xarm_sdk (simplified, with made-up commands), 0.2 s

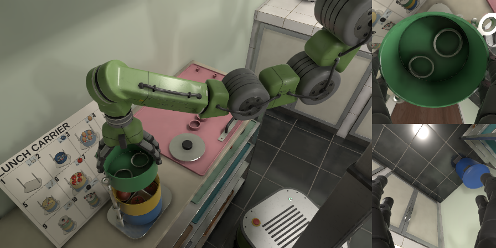R 410 -397 201, 0 0 -100, 42 91 0, 126, tips 18 -74 147, 18 74 147, -18 74 147, -18 -74 147. L 237 679 261, 0 -1 -100, -37 -93 0, 126, tips 19 74 146, 18 -75 145, -18 -74 145, -18 73 146. Base. Camera -221 790 859, 59 -37 -72, -53 -85 0
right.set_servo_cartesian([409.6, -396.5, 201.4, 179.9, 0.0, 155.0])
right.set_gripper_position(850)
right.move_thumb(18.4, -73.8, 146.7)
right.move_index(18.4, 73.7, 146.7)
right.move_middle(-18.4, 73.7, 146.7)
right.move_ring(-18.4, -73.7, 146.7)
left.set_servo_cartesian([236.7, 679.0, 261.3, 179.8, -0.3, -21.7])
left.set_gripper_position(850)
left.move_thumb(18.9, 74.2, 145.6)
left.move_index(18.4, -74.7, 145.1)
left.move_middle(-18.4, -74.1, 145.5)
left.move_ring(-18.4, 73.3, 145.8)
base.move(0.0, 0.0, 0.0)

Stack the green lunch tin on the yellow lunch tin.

right.set_servo_cartesian([409.2, -396.7, 201.5, 179.8, 0.0, 154.9])
right.move_index(18.4, 73.6, 146.7)
right.move_middle(-18.4, 73.6, 146.7)
right.move_ring(-18.4, -73.6, 146.7)
left.set_servo_cartesian([236.7, 678.4, 242.0, 179.9, -0.2, -21.7])
left.set_gripper_position(795)
left.move_thumb(17.9, 51.8, 151.5)
left.move_index(18.4, -39.0, 152.2)
left.move_middle(-18.4, -38.5, 152.5)
left.move_ring(-18.4, 34.2, 152.7)
base.move(-0.2, 0.0, 0.0)
